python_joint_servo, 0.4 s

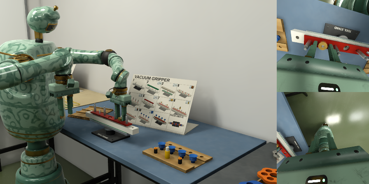R joints 101 87 -82 141 -121 121 -126, 290 -337 230, 0 0 -100, -65 -76 0, 28. L joints 97 0 -102 76 122 -95 151, 467 -54 121, -1 1 -100, -73 69 1, 37. Torso joints 356. Base. Camera 689 -1479 586, -9 97 -23, 100 9 -1
right.servo_j([1.767, 1.524, -1.432, 2.467, -2.119, 2.116, -2.207])
right.gripper.move(0.028)
left.servo_j([1.688, -0.005, -1.776, 1.321, 2.138, -1.656, 2.632])
left.gripper.move(0.037)
torso.move(0.356)
base.move(0.000, 0.000, 0.000)

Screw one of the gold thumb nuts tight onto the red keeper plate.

left.servo_j([1.719, -0.013, -1.817, 1.316, 2.166, -1.614, 2.874])
